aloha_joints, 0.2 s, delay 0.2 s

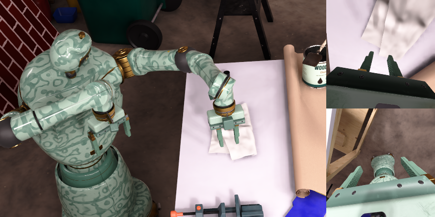R joints 145 20 -96 94 -94 117 -145, 472 -53 1056, 0 0 -100, 0 -100 0, 110. L joints 128 23 -98 45 142 -117 31, 706 241 1010, 14 -6 -99, 52 86 3, 40. Torso joints 163. Camera 1564 -522 2188, -64 40 -66, 62 77 -13
[2.243, 0.394, -1.711, 0.790, 2.486, -2.035, 0.537, 0.36, 2.536, 0.346, -1.668, 1.640, -1.633, 2.043, -2.536, 1.00, 0.163]

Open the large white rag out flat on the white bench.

[2.212, 0.296, -1.681, 0.629, 2.436, -2.012, 0.424, 0.36, 2.535, 0.347, -1.668, 1.640, -1.632, 2.043, -2.536, 1.00, 0.163]
